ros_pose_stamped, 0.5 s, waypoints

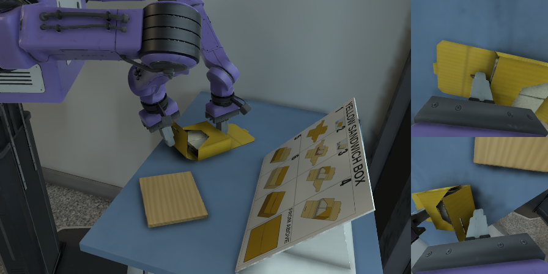R 350 -6 55, 26 15 -95, -83 -47 -30, 0. L 517 84 14, 7 3 -100, -86 -50 -8, 0. Base. Camera 349 -844 592, 10 84 -53, 99 -9 5
right_pose: {position: {x: 0.3496, y: -0.0059, z: 0.0545}, orientation: {x: -0.854, y: 0.498, z: -0.075, w: 0.133}}
right_gripper: {position: 0.0000}
left_pose: {position: {x: 0.5172, y: 0.0842, z: 0.0139}, orientation: {x: -0.865, y: 0.500, z: -0.023, w: 0.033}}
left_gripper: {position: 0.0000}
base: {forward: 0.0000, left: 0.0000, turn_left: 0.000}

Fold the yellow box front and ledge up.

right_pose: {position: {x: 0.3618, y: 0.0006, z: 0.0437}, orientation: {x: -0.836, y: 0.494, z: -0.119, w: 0.207}}
right_gripper: {position: 0.0436}
left_pose: {position: {x: 0.5154, y: 0.0839, z: 0.0078}, orientation: {x: -0.865, y: 0.500, z: -0.021, w: 0.030}}
base: {forward: -0.0001, left: 0.0000, turn_left: 0.000}
